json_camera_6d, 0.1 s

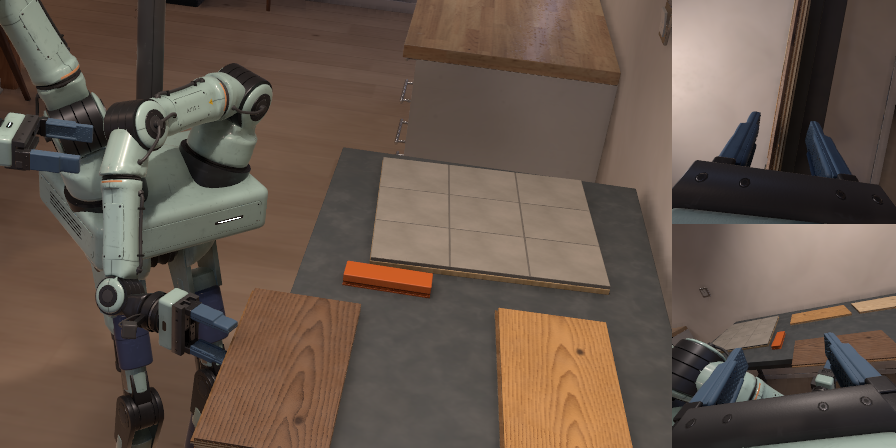R -408 -121 1572, 99 12 10, 2 53 -85, 94. L -178 192 1608, 86 31 -40, -9 87 48, 56. Camera 968, 8 -87 -49
{"right": {"position": [-0.408, -0.121, 1.572], "rotation": [0.154, -0.839, -0.522, 0.017, 0.530, -0.848], "gripper": 0.094}, "left": {"position": [-0.178, 0.192, 1.608], "rotation": [-0.501, 0.381, -0.777, -0.086, 0.872, 0.482], "gripper": 0.056}}

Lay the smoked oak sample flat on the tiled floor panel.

{"right": {"position": [-0.408, -0.120, 1.572], "rotation": [0.154, -0.839, -0.522, 0.017, 0.531, -0.847], "gripper": 0.094}, "left": {"position": [-0.146, 0.207, 1.593], "rotation": [-0.503, 0.381, -0.776, -0.087, 0.871, 0.484], "gripper": 0.056}}
